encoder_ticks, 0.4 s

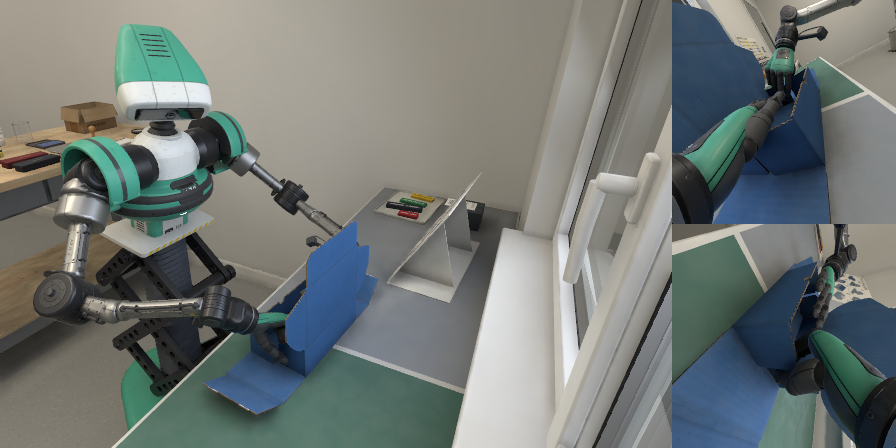R joints 40 43 -30 91 79 -60 -84, 588 -198 30, 53 1 -85, -1 100 0, 0, tips 16 39 124, 23 52 125, 7 50 124, -10 42 56, -22 41 51. L joints 50 26 -48 72 104 -54 -61, 553 -3 12, -2 -48 -87, -28 84 -46, 28, tips 56 -104 74, 26 -140 101, 4 -154 102, -17 -145 97, -40 -123 85. Torso joints 227. Base. Camera 1005 -782 710, -42 80 -44, 88 48 3
2501,2537,1701,3081,2942,1364,1088,0,16,39,124,23,52,125,7,50,124,-10,42,56,-22,41,51,2620,2341,1505,2866,3236,1431,1349,28,56,-104,74,26,-140,101,4,-154,102,-17,-145,97,-40,-123,85,227,0,0,2048

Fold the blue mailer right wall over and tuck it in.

2505,2530,1697,3064,2942,1361,1083,0,21,62,114,21,43,121,5,39,118,-10,42,56,-21,40,52,2621,2321,1511,2822,3262,1400,1354,29,56,-103,74,27,-143,97,4,-153,102,-17,-145,97,-40,-123,86,226,0,0,2048
